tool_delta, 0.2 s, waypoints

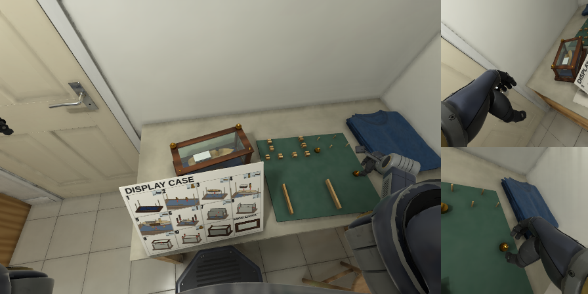R 590 716 364, 0 100 1, 64 -1 77, 40, tips 15 20 124, 24 74 125, 6 75 125, -10 41 65, -22 39 59. L -458 317 210, 8 98 19, -36 21 -91, 66, tips 15 -6 125, 21 -87 125, 4 -87 125, -12 -88 122, -27 -89 109. Base. Head -9 56. Camera 1576, 0 83 55, 100 0 0

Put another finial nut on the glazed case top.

R502499500501500499501t500500500i500500500m500500500r500500500l500500500 L500500500501500499500t500500500i500500500m500501500r500500500l500499500 B500500501 E501499
